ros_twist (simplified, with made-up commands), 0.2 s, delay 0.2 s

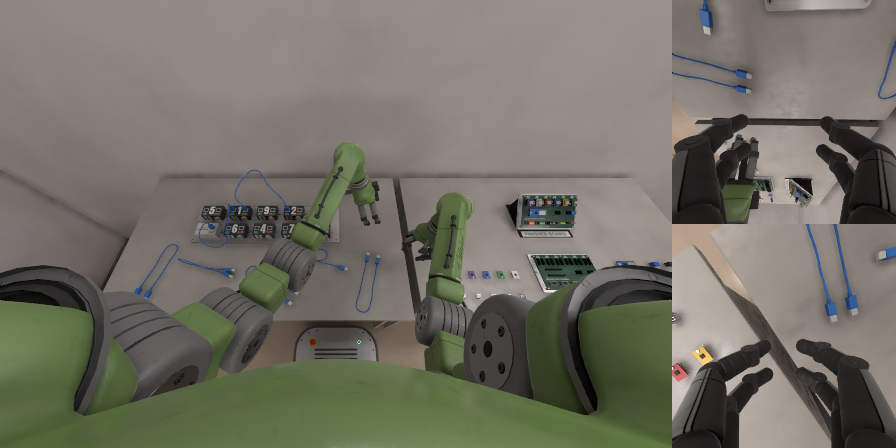R 413 -284 97, -9 16 -98, 52 85 9, 27, tips 19 -22 146, 18 22 146, -18 21 146, -18 -21 147. L 528 -130 192, -4 -37 -93, 100 -4 -3, 79, tips 18 48 147, 18 -48 147, -18 -47 147, -18 48 147. Base. Head 0 60. Camera 100 -4 848, 49 0 -87, 0 -100 0

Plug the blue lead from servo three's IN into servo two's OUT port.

right_twist: {linear: {x: -0.007, y: 0.054, z: -0.008}, angular: {x: -0.05, y: 0.03, z: -0.33}}
right_gripper: {position: 0.027}
right_thumb: {thumb_x: 0.000, thumb_y: 0.000, thumb_z: 0.000}
right_index: {index_x: 0.000, index_y: 0.000, index_z: 0.000}
right_middle: {middle_x: 0.000, middle_y: 0.000, middle_z: 0.000}
right_ring: {ring_x: 0.000, ring_y: 0.000, ring_z: 0.000}
left_twist: {linear: {x: -0.033, y: 0.102, z: 0.014}, angular: {x: -0.10, y: 0.20, z: 0.20}}
left_gripper: {position: 0.080}
left_thumb: {thumb_x: 0.000, thumb_y: 0.000, thumb_z: 0.000}
left_index: {index_x: 0.000, index_y: 0.000, index_z: 0.000}
left_middle: {middle_x: 0.000, middle_y: 0.000, middle_z: 0.000}
left_ring: {ring_x: 0.000, ring_y: 0.000, ring_z: 0.000}
cmd_vel: {linear: {x: 0.000, y: 0.000}, angular: {z: 0.00}}
head: {pan: 0.00, tilt: 0.00}
